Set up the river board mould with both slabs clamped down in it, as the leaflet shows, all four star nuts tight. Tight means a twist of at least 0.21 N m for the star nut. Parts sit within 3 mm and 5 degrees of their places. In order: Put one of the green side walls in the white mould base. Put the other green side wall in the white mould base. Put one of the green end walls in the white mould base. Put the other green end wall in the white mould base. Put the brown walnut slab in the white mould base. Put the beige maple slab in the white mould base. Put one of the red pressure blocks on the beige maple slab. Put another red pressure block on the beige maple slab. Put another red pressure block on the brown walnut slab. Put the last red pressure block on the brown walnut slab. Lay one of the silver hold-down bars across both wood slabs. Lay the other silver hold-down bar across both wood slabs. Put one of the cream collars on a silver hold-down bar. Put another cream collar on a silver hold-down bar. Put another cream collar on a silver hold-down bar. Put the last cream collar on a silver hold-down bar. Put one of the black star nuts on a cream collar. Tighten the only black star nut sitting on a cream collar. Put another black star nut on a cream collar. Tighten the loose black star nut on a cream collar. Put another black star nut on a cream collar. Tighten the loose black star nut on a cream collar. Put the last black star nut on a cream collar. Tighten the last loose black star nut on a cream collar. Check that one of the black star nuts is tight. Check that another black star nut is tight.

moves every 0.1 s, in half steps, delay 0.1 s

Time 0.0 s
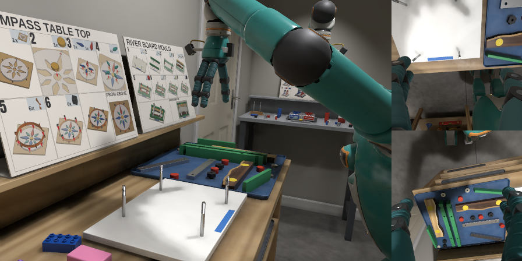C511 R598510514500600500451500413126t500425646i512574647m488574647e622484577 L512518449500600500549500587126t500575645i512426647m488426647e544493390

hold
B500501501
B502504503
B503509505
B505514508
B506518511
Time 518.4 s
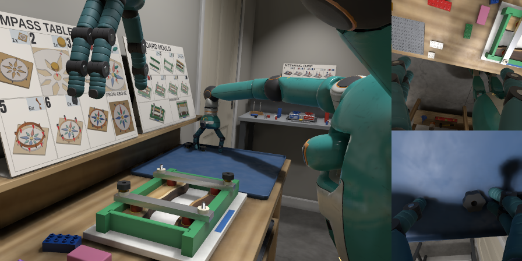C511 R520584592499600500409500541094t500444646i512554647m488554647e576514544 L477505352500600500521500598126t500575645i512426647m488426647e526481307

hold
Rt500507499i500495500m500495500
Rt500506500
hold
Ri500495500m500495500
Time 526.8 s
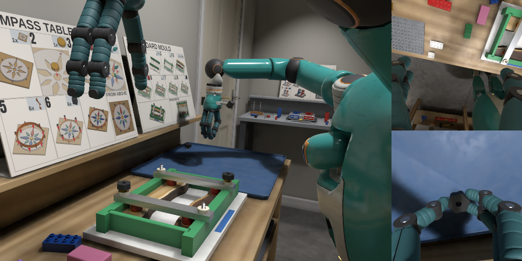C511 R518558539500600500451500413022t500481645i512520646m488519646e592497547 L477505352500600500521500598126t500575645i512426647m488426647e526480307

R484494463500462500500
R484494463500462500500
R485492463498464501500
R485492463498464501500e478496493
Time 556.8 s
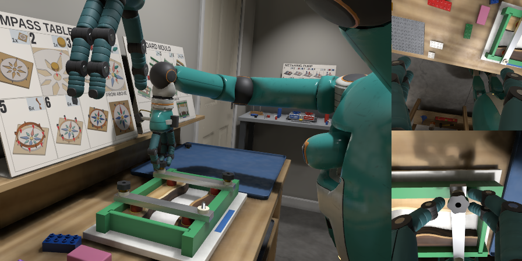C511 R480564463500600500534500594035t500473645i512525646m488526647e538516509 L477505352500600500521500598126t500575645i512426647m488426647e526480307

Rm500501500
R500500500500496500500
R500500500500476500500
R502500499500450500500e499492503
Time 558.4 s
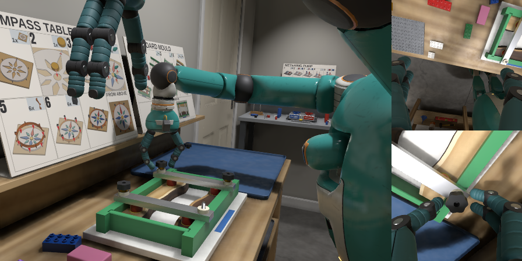C511 R480564464500600500407500464039t500472645i512527646m488528646e539514509 L477505352500600500521500598126t500575645i512426647m488426647e526481307

R500500500500394500500
R498500501500394500500
R498500501500394500500e500494500
R497500499500394500500
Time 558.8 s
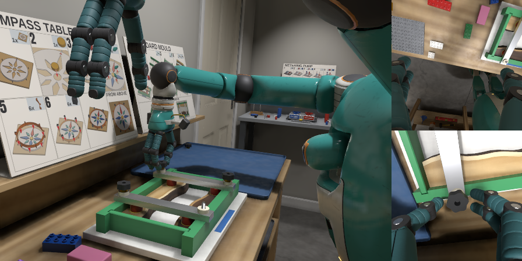C511 R480564464500600500462500407039t500472645i512527646m488528646e539514510 L477505352500600500521500598126t500575645i512426647m488426647e526481307

R498498501500394500500
R500500500500394500500
R500500500500392500500
R499500498500394500500e499494498
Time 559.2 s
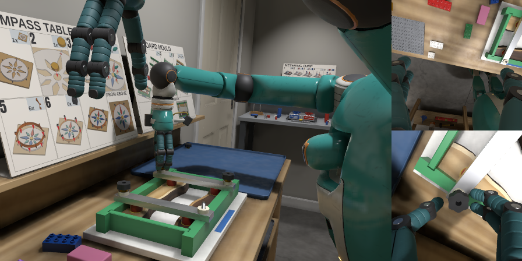C511 R480564464500600500542500409039t500472645i512527646m488528646e539514509 L477505352500600500521500598126t500575645i512426647m488426647e526481307

R499500498500396500500
R499500498500394500500
R501500497500394500500
R501500497500396500500
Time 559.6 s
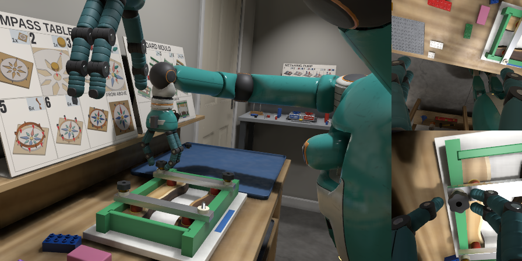C511 R479564464500600500594500467039t500472645i512527646m488528646e538513509 L477505352500600500521500598126t500575645i512426647m488426647e526481307

R499500498500414500500e500494500
R499500498500438500500
R500498500500464500500
hold
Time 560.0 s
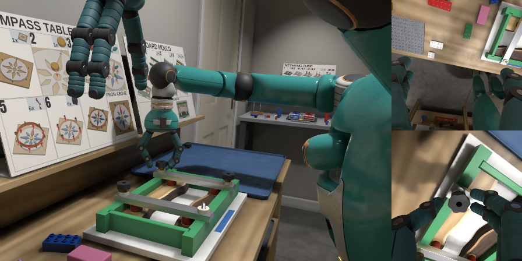C511 R479564463500600500597500524039t500472645i512527646m488528646e538513509 L477505352500600500521500598126t500575645i512426647m488426647e526481307

hold
Rt500504500i500496500m500496500
Rm500495500
Rt500504500i500496500
Rt500504500i500496500m500495500
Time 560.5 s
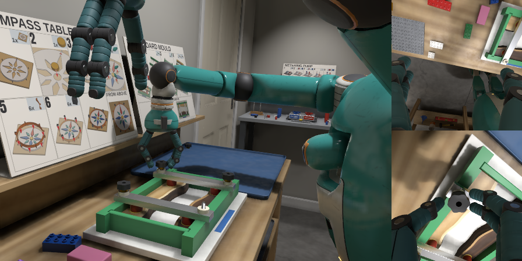C511 R479564463500600500596500526034t500474645i512525646m488525646e538513509 L477505352500600500521500598126t500575645i512426647m488426647e526481307

Rt500504500i500496500m500495500
Rt500504500i500496500m500495500
Rt500504500i500501500m500501500
Rt500499500i500499500m500499500
Rt500504499i500496499m500496499
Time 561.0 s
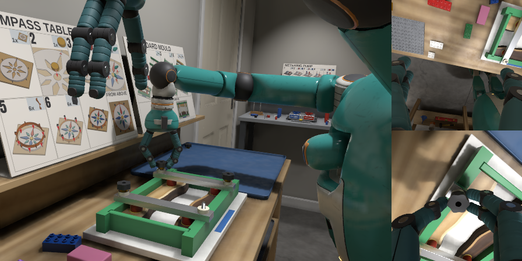C511 R480564463500600500597500526027t500479646i512523647m488522647e538513509 L477505352500600500521500598126t500575645i512426647m488426647e526481307

Rt500508497i500492498m500491497
Rt500512496i500490497m500489497
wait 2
R500500500500524500500
R500500500500554500500
R500500500500580500500
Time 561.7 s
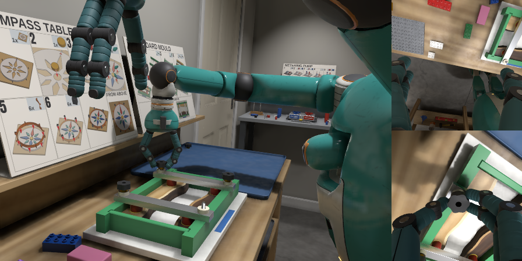C511 R480564463500600500599500513023t500481645i512521646m488520646e538513509 L477505352500600500521500598126t500575645i512426647m488426647e526481307

R500500500500596500500
R500500500500604500500e500496500
R500500500500608500500
R500500500500608500500
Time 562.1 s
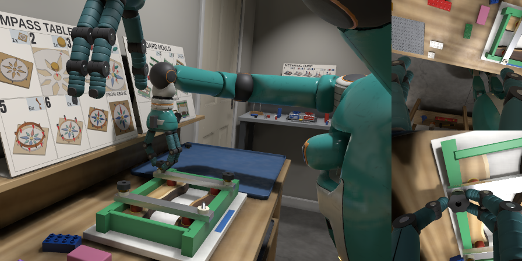C511 R480564464500600500582500443023t500480645i512521646m488520646e538513509 L477505352500600500521500598126t500575645i512426647m488426647e526481307

R500500500500606500500
R500500500500608500500
R500500500500608500500e500496500
R500500500500606500500
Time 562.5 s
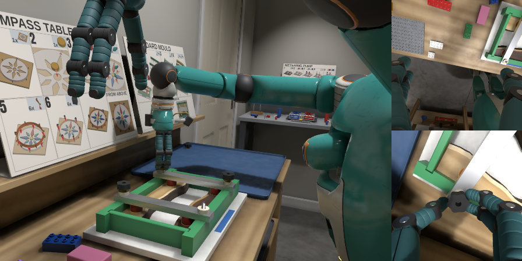C511 R480564464500600500514500401023t500480645i512521646m488519646e539514509 L477505352500600500521500598126t500575645i512426647m488426647e526481307

R499498498500608500500
R499498498500608500500
R497500499500608500500
R497498499500608500500e500496500
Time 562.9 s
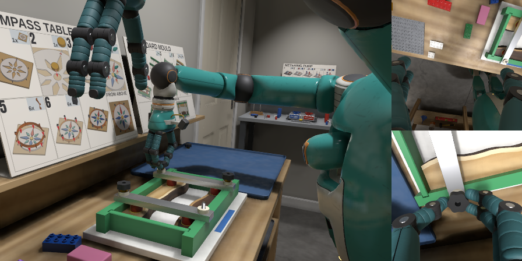C511 R480564464500600500437500422023t500480645i512520646m488519646e539514510 L477505352500600500521500598126t500575645i512426647m488426647e526481307

R497498499500608500500
R497498499501606502500
R497498499501608502500
R497500499500608500500
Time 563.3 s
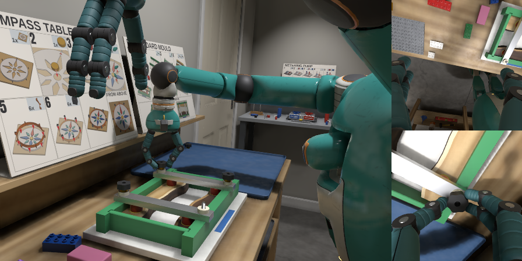C511 R481564464500600500400500492023t500479645i512519646m488519646e539514510 L477505352500600500521500598126t500575645i512426647m488426647e526481307

R497500499500608500500e500498500
R497500499500608500500
R497500499501608502500
R497498499501608502500
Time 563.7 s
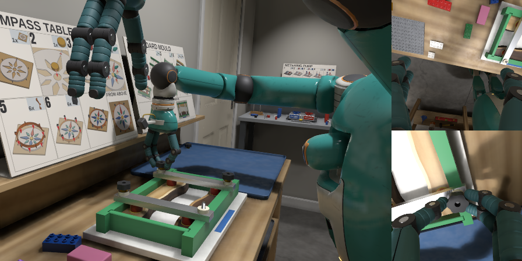C511 R480564463501600500427500568023t500479645i512519646m488519646e538514509 L477505352500600500521500598126t500575645i512426647m488426647e526481307

R497498499500608500500e500498500
R497500499500608500500
R498500501500604500500
R498500501500586500500
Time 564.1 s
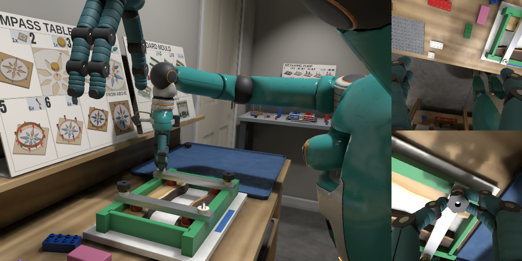C511 R480564463500600500499500600023t500480645i512519646m488519646e538515509 L477505352500600500521500598126t500575645i512426647m488426647e526481307

R498500501500566500500t500510496i500495499m500494498
R498498501500536500500t500509497i500496499m500496499
Rm500495499
Rt500508497
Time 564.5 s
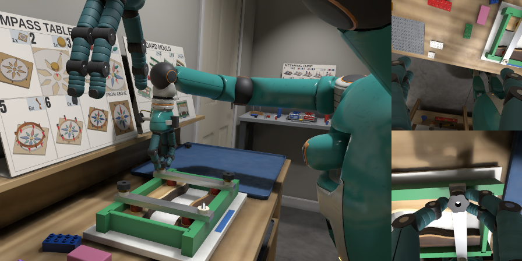C511 R480564463501600500538500592023t500480645i512520646m488520647e538516509 L477505352500600500521500598126t500575645i512426647m488426647e526481307

R500500500t500509497i500494499m500493498
Rt500507497i500495498m500494498
Rt500503499i500498499m500498499
Rt500499500i500501500m500501500
Rt500498500i500502500m500503500
Rt500497500i500504500m500504500
Rt500496500i500505500m500505500
Rt500494500i500505500m500506500
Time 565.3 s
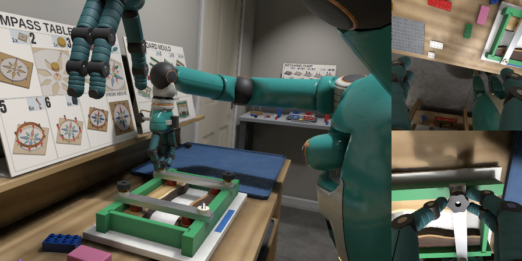C511 R480564463500600500538500592029t500477645i512523646m488523647e538516509 L477505352500600500521500598126t500575645i512426647m488426647e526481307

Rm500504500
hold
hold
hold
R500500500500494500500
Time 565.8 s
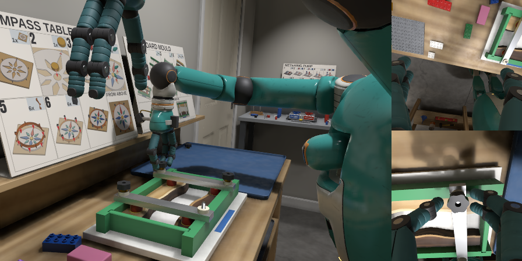C511 R480564463500600500538500592039t500472645i512527646m488528647e538516509 L477505352500600500521500598126t500575645i512426647m488426647e526481307

R500500500500484500500
R500500500500466500500
R500500500500446500500e503492501
R501500502500422500500
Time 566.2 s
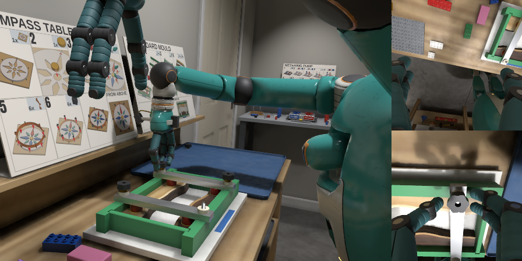C511 R480564463501600500525500597039t500472645i512527646m488528647e538516509 L477505352500600500521500598126t500575645i512426647m488426647e526481307

R501500502501406502500
R502504499500398500500
R500500500500396500500
R501498502500394500500e501492502
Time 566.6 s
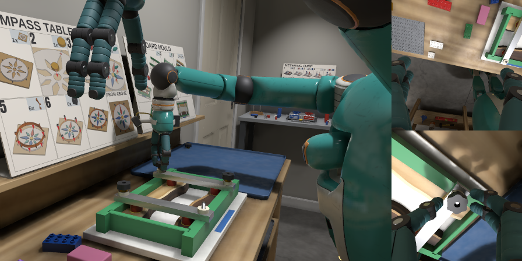C511 R480565463500600500459500591039t500472645i512527646m488528647e539515509 L477505352500600500521500598126t500575645i512426647m488426647e526481307

R501498502500394500500
R501498502500396500500
R499502503500396500500
R499500503500394500500
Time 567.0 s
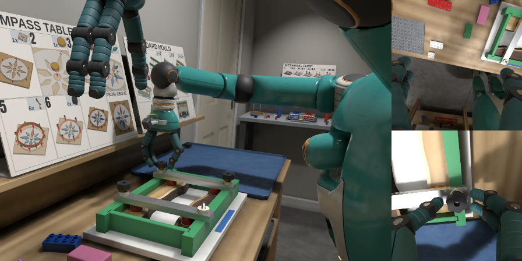C511 R480564464500600500406500534039t500472645i512527646m488528647e539514509 L477505352500600500521500598126t500575645i512426647m488426647e526480307

R500500500500396500500e500494500
R500500500500396500500
R498500501500396500500
R498500501500394500500
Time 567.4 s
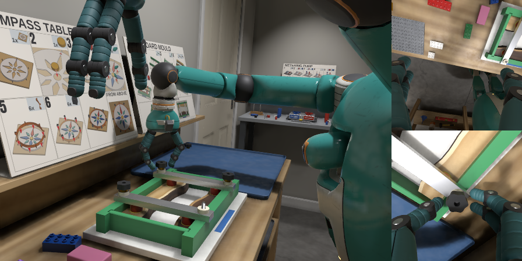C511 R480564464499600500410500456039t500472645i512527646m488528647e539514510 L477505352500600500521500598126t500575645i512426647m488426647e526480307

R498500501500396500500
R498500501500396500500e497492499
R499500498500394500500
R499498498500394500500
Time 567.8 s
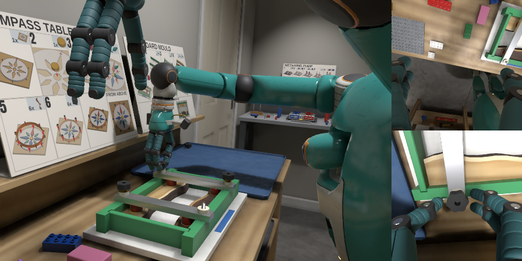C511 R480565464500600500469500405039t500472645i512527646m488528647e539513510 L477505352500600500521500598126t500575645i512426647m488426647e526480307

R499500498500394500500
R500502500500396500500
R500500500500396500500
R499500498500394500500e499492498
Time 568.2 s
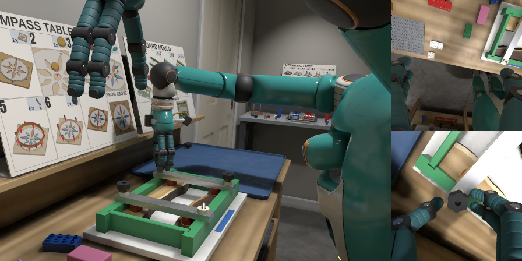C511 R480565464500600499547499412039t500472645i512527646m488528647e539514509 L477505352500600500521500598126t500575645i512426647m488426647e526481307

R499500498500394500500
R500498500500396500500
R500500500500398500500
R499500498500414500500
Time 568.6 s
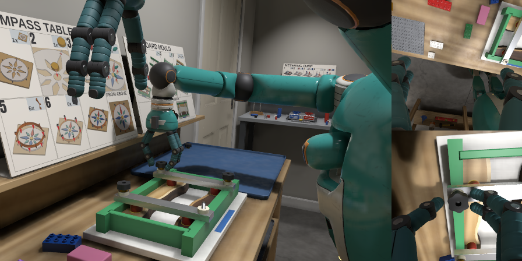C511 R480564464501600500596499472039t500472645i512527646m488528647e538513509 L477505352500600500521500598126t500575645i512426647m488426647e526481307

R501500497500438500500
R502500499501466502500
hold
R500500500500498500500
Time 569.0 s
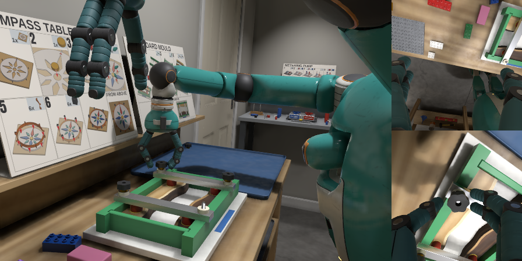C511 R480564463500600500598500521039t500472645i512527646m488528647e538513509 L477505352500600500521500598126t500575645i512426647m488426647e526481307

hold
hold
Rt500504500i500496500m500495500
Ri500495500
Rt500504500m500494500
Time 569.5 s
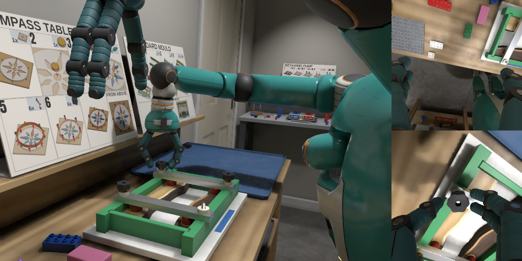C511 R480564463500600500598500522038t500472645i512527646m488527647e538513509 L477505352500600500521500598126t500575645i512426647m488426647e526481307

Rt500504500i500495500m500494500
Rt500504500i500495500m500494500
Rt500504500i500495500m500494500
Rt500504500i500501500m500499499
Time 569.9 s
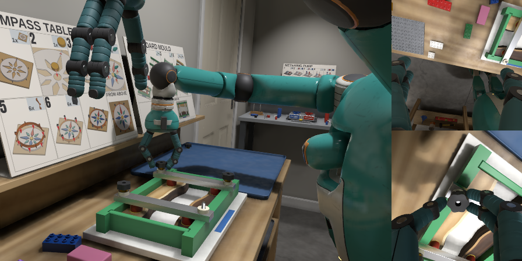C511 R480564463500600500598500522027t500477645i512522647m488521647e538513509 L477505352500600500521500598126t500575645i512426647m488426647e526481307

R498500501t500503499i500497499m500496498
Rt500511496i500490497m500490496
Rt500518492i500483494m500483494
Rt500517493i500485495m500484495
Rt500517493i500485495m500484495
Rt500519492i500484494m500484494
hold
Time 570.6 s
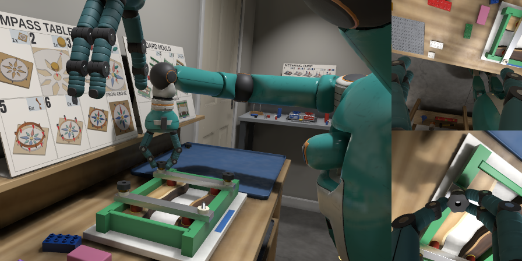C511 R480564463500600500598500522022t500480645i512520646m488518646e538513509 L477505352500600500521500598126t500575645i512426647m488426647e526481307

hold
R498500501500526500500
R498500501500552500500e500494500
R498500501500576500500
R499500503500596500500
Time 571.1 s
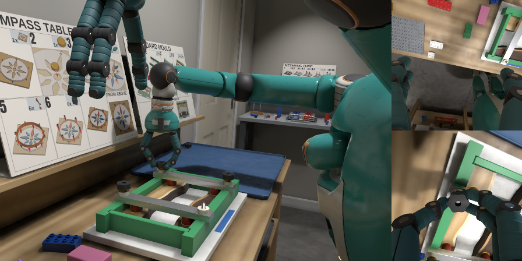C511 R480565463501600500600499495022t500480645i512520646m488518646e538513509 L477505352500600500521500598126t500575645i512426647m488426647e526481307

R499498503500604500500
R499498503500604500500
R501500502500604500500e501496502
R501500502501606502500
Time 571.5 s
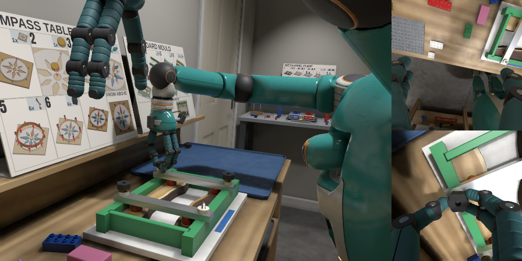C511 R480565464501600500568499426022t500481645i512520646m488518646e538514509 L477505352500600500521500598126t500575645i512426647m488426647e526481307

R501498502500606500500
R500498500500604500500
R500498500500602500500
R500498500500604500500e500496500
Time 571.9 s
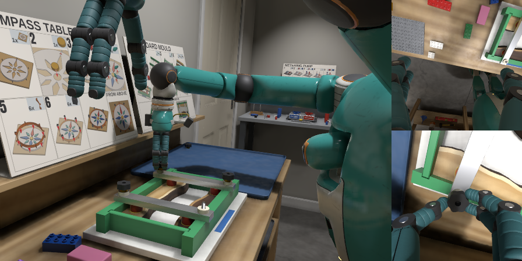C511 R480565464500600500494500400022t500480645i512520646m488518646e539514509 L477505352500600500521500598126t500575645i512426647m488426647e526481307

R500498500500604500500
R500498500500604500500
R499498498500604500500
R499498498500602500500e499498498
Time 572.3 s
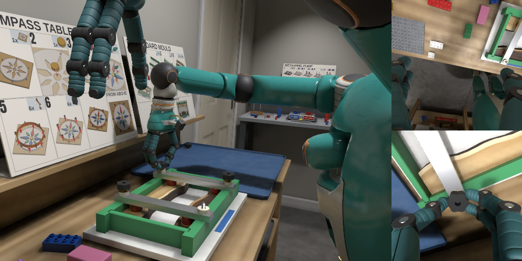C511 R480565464500600500424500435022t500480645i512520646m488518646e539514510 L477505352500600500521500598126t500575645i512426647m488426647e526480307

R499498498500584500500
R499498498500564500500
R499498498500544500500
R497498499500532500500
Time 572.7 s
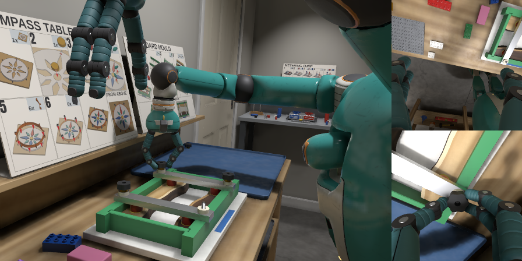C511 R481565464500600500401500487022t500480645i512519646m488517646e539514510 L477505352500600500521500598126t500575645i512426647m488426647e526480307

R497498499500526500500
R497498499501524502500
R497498499501524502500
R497498499500524500500
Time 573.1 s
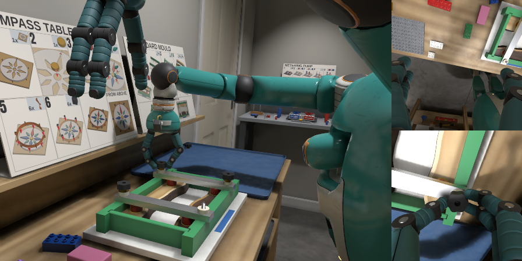C511 R481565464500600500400500507022t500480645i512519646m488517646e539515510 L477505352500600500521500598126t500575645i512426647m488426647e526480307

R497498499500524500500
R497498499500526500500
R497498499500524500500
R497498499498524501500e501494502
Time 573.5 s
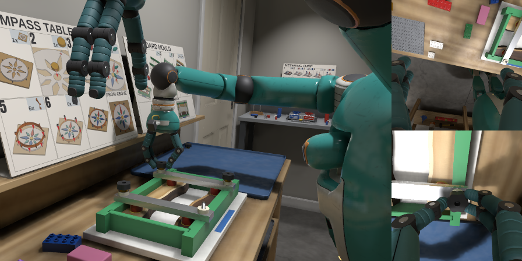C511 R481565464500600501404500527022t500480645i512519646m488517646e539515509 L477505352500600500521500598126t500575645i512426647m488426647e526480307

R497498499498524501500
R497498499500524500500
R497498499500526500500
R497498499501526502500
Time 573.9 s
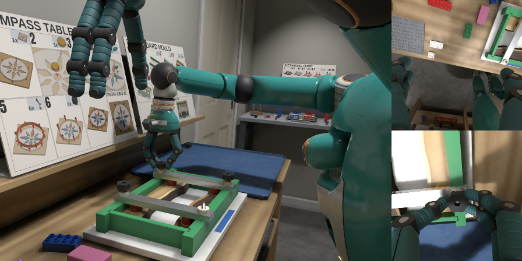C511 R481565464501600500410500544022t500480645i512519646m488517646e539514509 L477505352500600500521500598126t500575645i512426647m488426647e526480307

R497500499501524502500
R497500499500524500500m500486495
R497498499500524500500
R497498499500524500500
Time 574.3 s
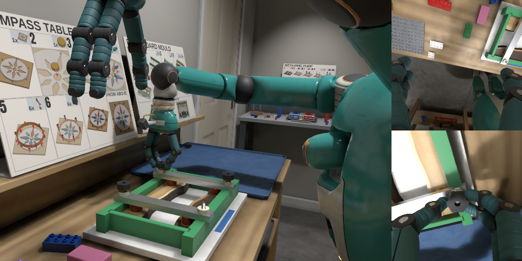C511 R481565464500600500420500561022t500480645i512519646m488517646e539515509 L477505352500600500521500598126t500575645i512426647m488426647e526480307

R497498499500524500500
R497498499500524500500
R496498497500526500500
R496500497500524500500
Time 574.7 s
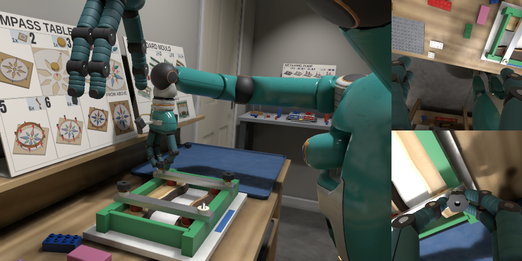C511 R481565463501600500433500575022t500480645i512519646m488517646e539515509 L477505352500600500521500598126t500575645i512426647m488426647e526480307

R497498499499524503500
R497498499499524503500
R497498499500524500500e497494499
R497498499500526500500
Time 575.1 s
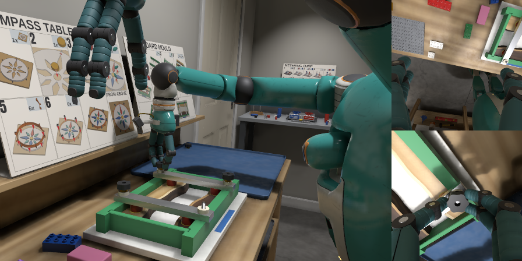C511 R481565463500600500449500586022t500480645i512519646m488518646e539515509 L477505352500600500521500598126t500575645i512426647m488426647e526480307

R497498499500526500500
R497498499500524500500
R497498499500524500500
R497498499500524500500
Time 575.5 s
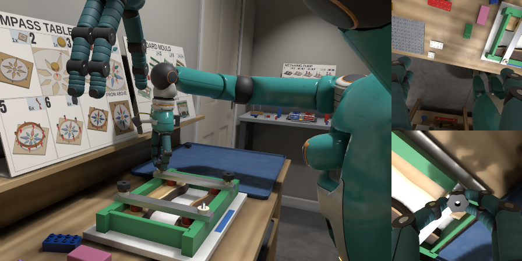C511 R481565463501600500466500594022t500480645i512519646m488518646e538515509 L477505352500600500521500598126t500575645i512426647m488426647e526481307

R497498499500524500500
R497498499498526501500
R497498499498526501500
R497498499501524502500
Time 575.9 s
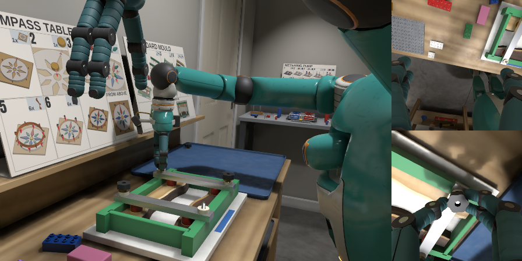C511 R480565463501600500485500599022t500480645i512519646m488518646e538515509 L477505352500600500521500598126t500575645i512426647m488426647e526481307

R497498499501524502500
R497498499500524500500
R500498500500518500500
R500498500500512500500
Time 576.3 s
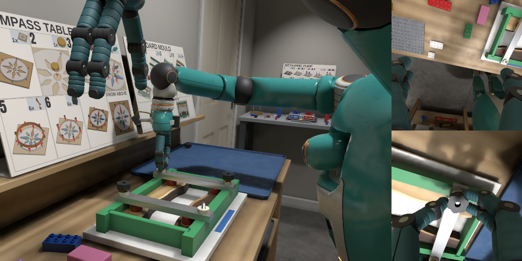C511 R480565463500600500503500600021t500480645i512518646m488518647e538516509 L477505352500600500521500598126t500575645i512426647m488426647e526481307

R500498500500508500500
R499498498500508500500
R499498498500508500500
R500498500500508500500
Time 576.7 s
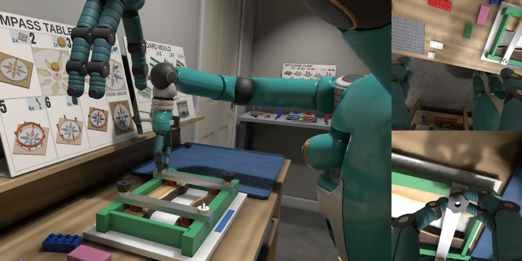C511 R480565463500600500510500600021t500480645i512518646m488519647e538516509 L477505352500600500521500598126t500575645i512426647m488426647e526481307

R500498500500510500500e500492500
R500498500500510500500
R500496500500508500500
R500498500500508500500
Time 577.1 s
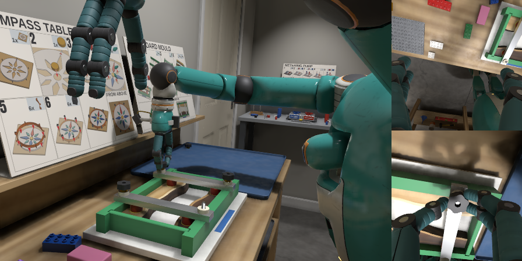C511 R480565463500600500516500599021t500480645i512518646m488519647e538515509 L477505352500600500521500598126t500575645i512426647m488426647e526481307

R500498500500510500500
R500498500500510500500
R500498500500508500500
R500498500500508500500
